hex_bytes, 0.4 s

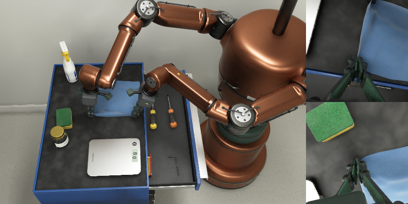R -254 1248 836, -11 99 0, 0 0 100, 2. L -54 1246 836, -35 94 0, 1 0 100, 2. Camera 1369, 2 81 59, 100 -2 0

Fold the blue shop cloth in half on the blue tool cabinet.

8268C7696800800801F6E8848D16AB800800801FFF
